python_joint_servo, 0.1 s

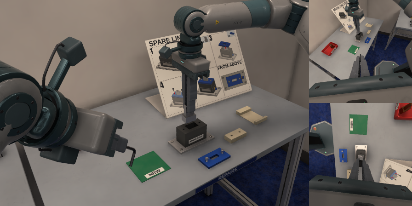R joints 113 51 -101 113 -74 91 -5, 540 -278 139, 0 0 -100, 91 -42 0, 12. L joints 88 52 -46 133 -69 77 12, 437 104 284, 18 -68 -71, -97 -26 0, 4. Torso joints 605. Base. Camera 122 359 586, 57 -65 -49, -77 -64 -5
right.servo_j([1.977, 0.896, -1.755, 1.969, -1.293, 1.595, -0.084])
right.gripper.move(0.012)
left.servo_j([1.533, 0.904, -0.801, 2.319, -1.208, 1.341, 0.216])
left.gripper.move(0.004)
torso.move(0.605)
base.move(0.000, 0.000, 0.000)

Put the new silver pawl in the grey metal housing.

right.servo_j([1.951, 0.922, -1.753, 1.979, -1.319, 1.595, -0.214])
right.gripper.move(0.000)
left.gripper.move(0.000)
